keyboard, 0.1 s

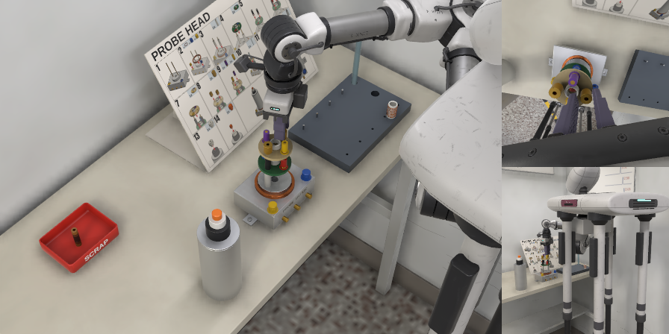R 46 1064 1021, 0 100 0, 27 0 96, 23. Base. Camera 1258, -1 76 65, 100 1 0

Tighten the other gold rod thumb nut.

> r1 q13
